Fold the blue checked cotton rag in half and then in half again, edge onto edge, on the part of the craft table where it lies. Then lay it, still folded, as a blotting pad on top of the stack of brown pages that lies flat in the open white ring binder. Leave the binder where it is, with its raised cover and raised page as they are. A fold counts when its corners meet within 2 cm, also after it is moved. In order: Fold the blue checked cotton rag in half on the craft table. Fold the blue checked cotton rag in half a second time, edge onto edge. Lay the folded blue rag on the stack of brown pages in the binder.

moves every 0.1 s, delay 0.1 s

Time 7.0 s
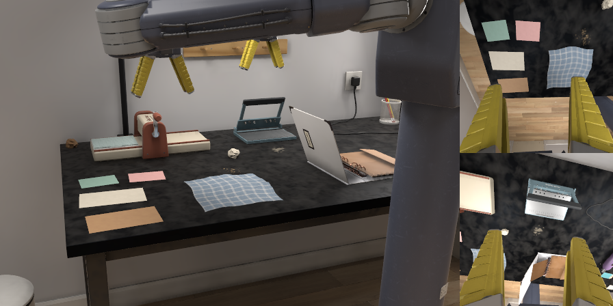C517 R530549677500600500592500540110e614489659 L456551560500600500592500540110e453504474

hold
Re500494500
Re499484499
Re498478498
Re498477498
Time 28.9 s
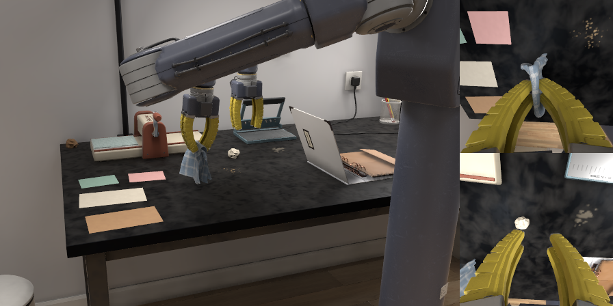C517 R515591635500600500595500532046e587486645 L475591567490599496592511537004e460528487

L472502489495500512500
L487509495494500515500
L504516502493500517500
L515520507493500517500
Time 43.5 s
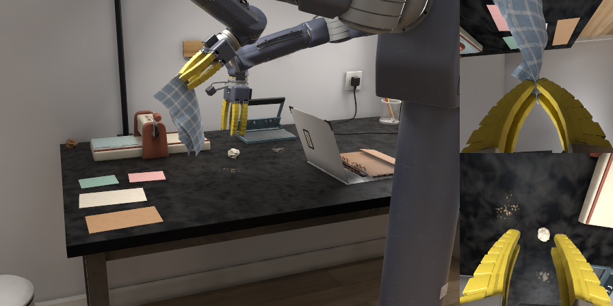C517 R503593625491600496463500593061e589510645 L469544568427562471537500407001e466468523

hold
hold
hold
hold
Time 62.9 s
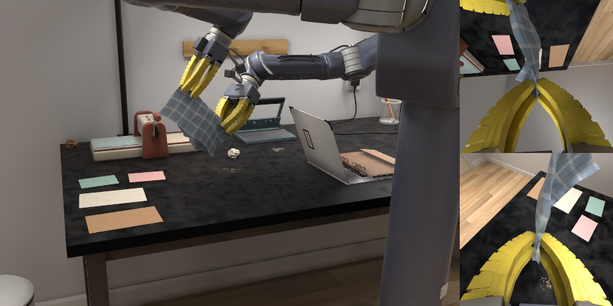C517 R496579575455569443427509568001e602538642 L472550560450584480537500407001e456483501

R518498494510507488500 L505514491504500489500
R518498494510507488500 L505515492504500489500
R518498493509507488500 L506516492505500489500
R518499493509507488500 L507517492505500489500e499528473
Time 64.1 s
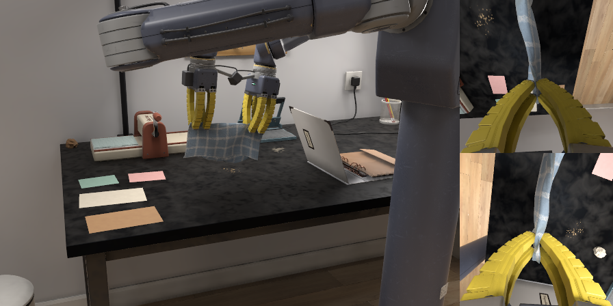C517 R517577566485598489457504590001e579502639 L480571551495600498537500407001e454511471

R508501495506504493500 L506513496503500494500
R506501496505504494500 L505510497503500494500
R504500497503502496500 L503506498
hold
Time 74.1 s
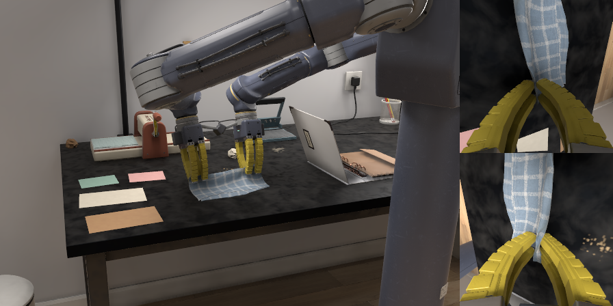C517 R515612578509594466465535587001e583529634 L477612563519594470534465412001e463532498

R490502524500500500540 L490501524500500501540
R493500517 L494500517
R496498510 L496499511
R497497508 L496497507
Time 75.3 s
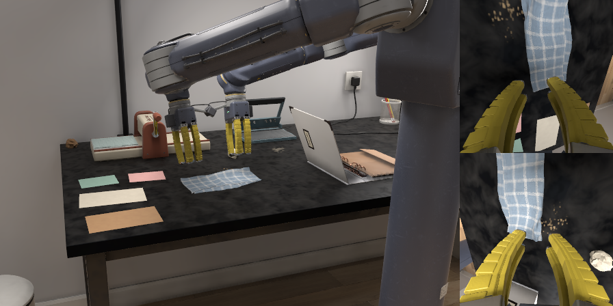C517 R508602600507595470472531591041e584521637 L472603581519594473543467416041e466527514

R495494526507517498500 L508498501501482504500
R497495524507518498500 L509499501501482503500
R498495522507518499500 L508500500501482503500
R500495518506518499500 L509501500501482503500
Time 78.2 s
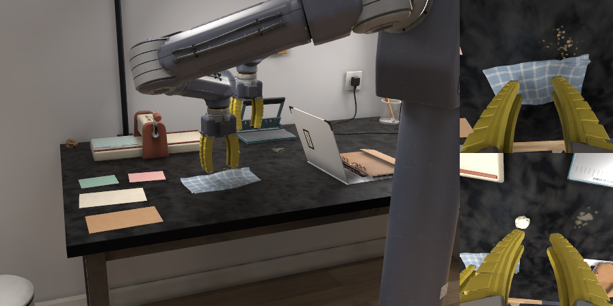C517 R515591635500600500593500537045e591495648 L493607578502600501592498540057e461525500

L502519492
L500514498500499501460
L500508500500500500460
L500504500500500500460
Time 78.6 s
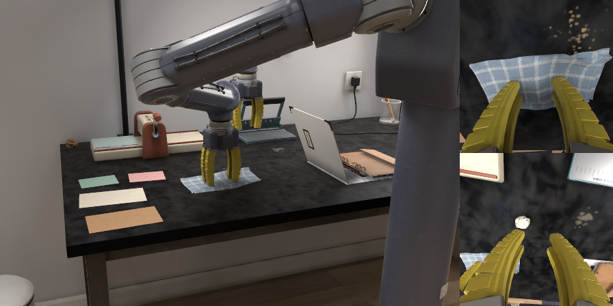C517 R515592635500600500593500537045e591495648 L494616574500600500590500543057e462530498

hold
L500504499500500500490
L501503499500500500490
L501503499500500500490
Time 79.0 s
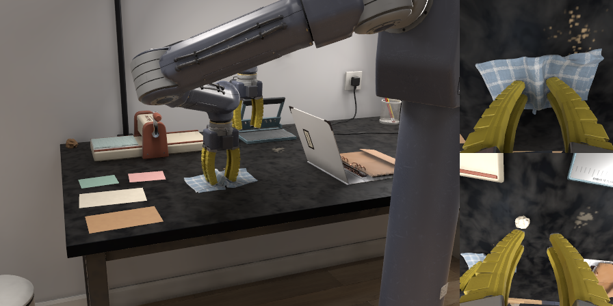C517 R515591635500600500593500537045e591495648 L494616574500600500590500543043e462530498

L500503500500500500490
L500503500500500500490
L500503500499500500490
L500503499499500500490
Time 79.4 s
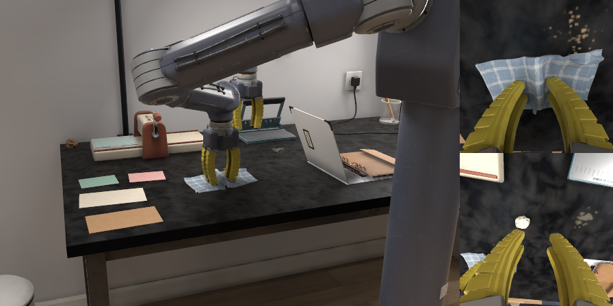C517 R514591635500600500593500537045e591495648 L494616574500600500590500543032e462530498

L500503499500500500490
L501503499500500500490
L501503500500500500490
L500502500500500500490
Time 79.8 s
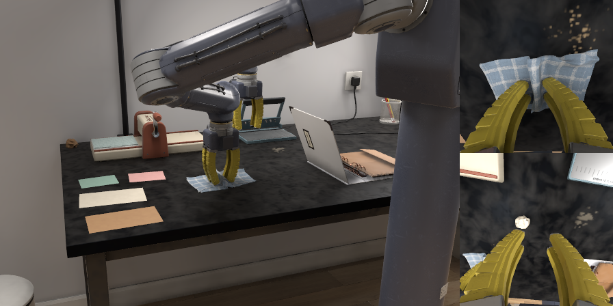C517 R514591635500600500593500537045e591495648 L494616573500600500590500543023e462530498

L500502500500500500490
L500502500500500500490
hold
hold
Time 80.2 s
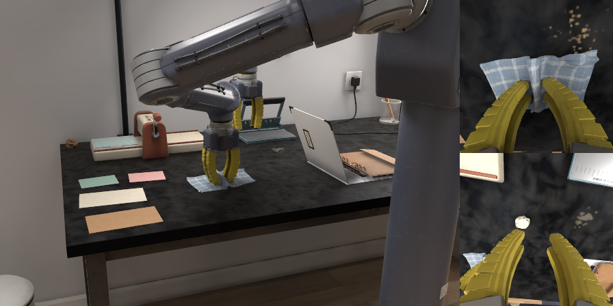C517 R515591635500600500593500537045e591495648 L494616574499600500590500543019e462530498

L500501500500501500492
L500501500500501500492
L500501500500500500495
hold
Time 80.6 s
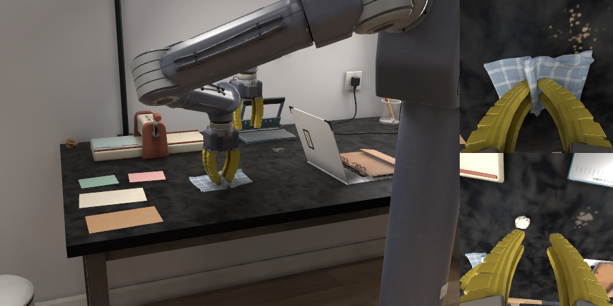C517 R514592635500600500593500537045e591495648 L494616573499600500591500542005e462530498

hold
L500495500
L500490500
L500486500
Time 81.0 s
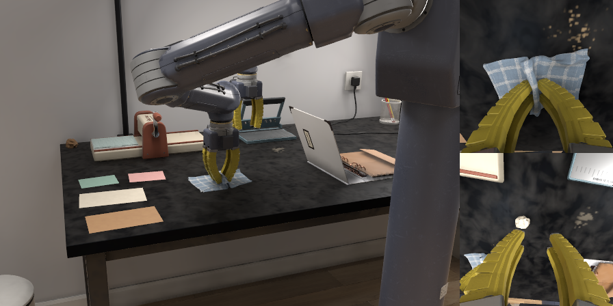C517 R514592635500600500593500537045e591495648 L494615573499600500591500542003e462530498

L500484500
L500489500
hold
L500500500
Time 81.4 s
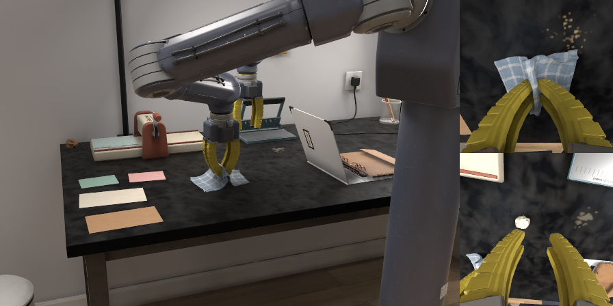C517 R515591635500600500593500537045e591495648 L494610573499600500591500542003e461526498

hold
L498497499
L490484495499500501500
L481470491499500502500
L476464489499500502500
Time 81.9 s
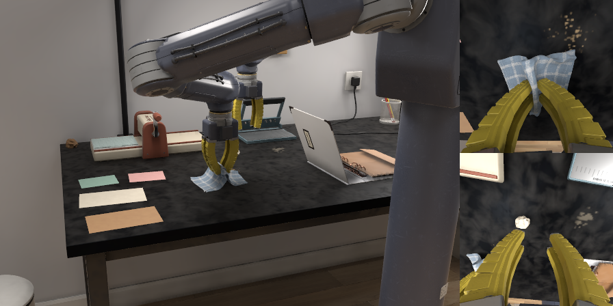C517 R514592635500600500593500537045e591495648 L493609573499600500591501542003e460524497

L474466488498500503500
L469473486497500505500
L464481483496500506500
L461486481496500507500
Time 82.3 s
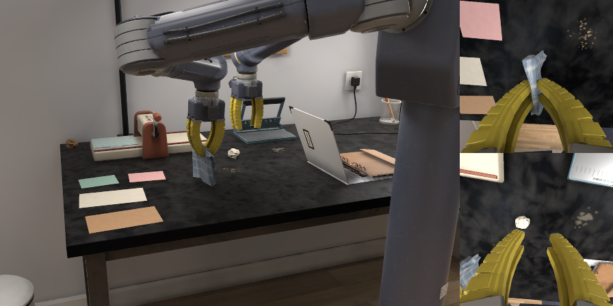C517 R515592635500600500593500537045e591495648 L480593567493600498590507542003e456513490

L462489481496500508500
L473498487494500511500
L487509494493500514500
L503519502492500517500
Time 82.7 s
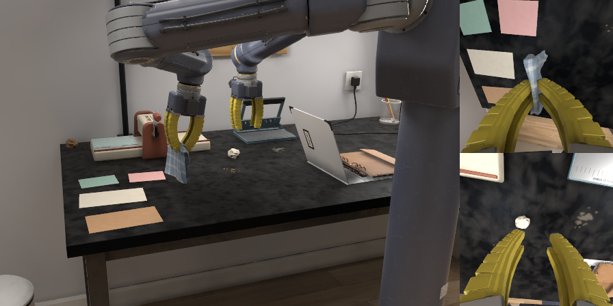C517 R514591635500600500593500537045e591495648 L465589560481598491589521541003e454508485

L515524507492500517500
L524524512494500514500
L529520514495500510500
L531518515496500508500e517515544
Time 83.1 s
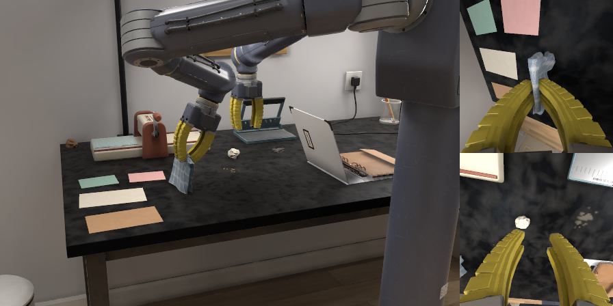C517 R514592635500600500593500537045e591495648 L470598562460590481581544538003e458512502

L531518515497500506500
L529518513498500505500
L526518512498500504500
L523517511
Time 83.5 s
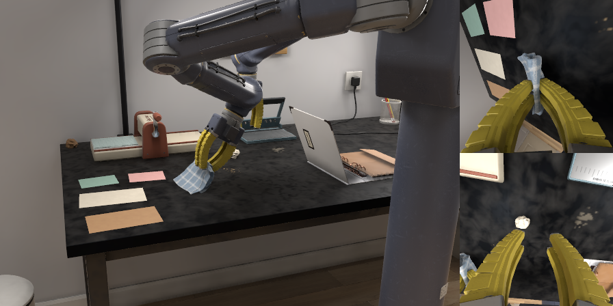C517 R514592635500600500593500537045e591495648 L483606568451584477576554536003e466518520

L517515508500500501500
L509509504
hold
hold
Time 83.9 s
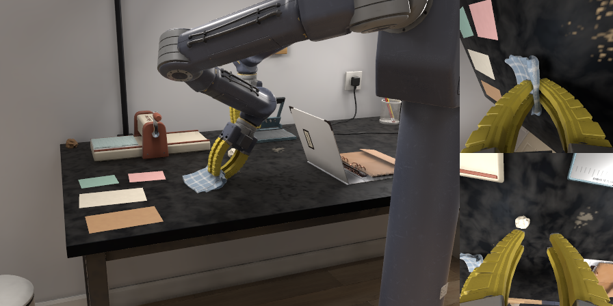C517 R514592635500600500593500537045e591495648 L490612572448582476574557535003e472522528

hold
L505500502
L509499504
L510498505
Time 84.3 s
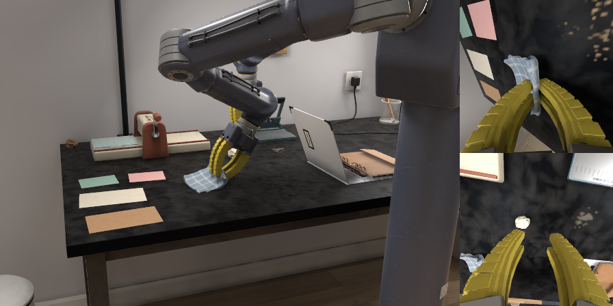C517 R514591635500600500593500537045e591495648 L492612572449583477575556535003e472522529

L510499505
L510499505
L510499505
L506499503
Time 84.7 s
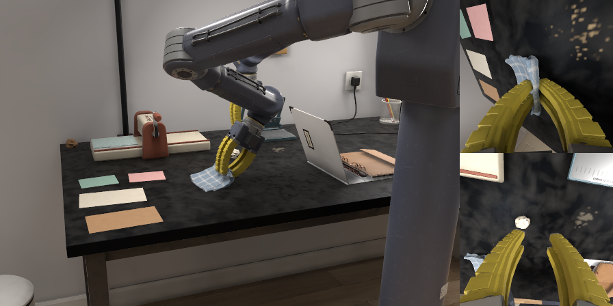C517 R514592635500600500593500537045e591495648 L496611574449582477575557535003e474522533

hold
hold
R497500509 L491490496498500502500
R493500518 L482480491497500505500
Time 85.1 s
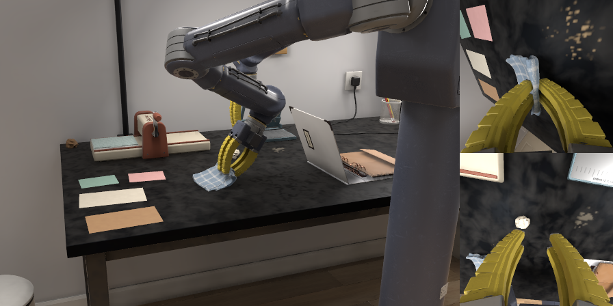C517 R514591635500600500593500537045e591495648 L497611575448582476574557535003e475522534

R491500521 L478476489497500506500
R492500519 L477477488497500507500e492479496
R495500513 L477478488496500508500e494481498
L476480488495500509500
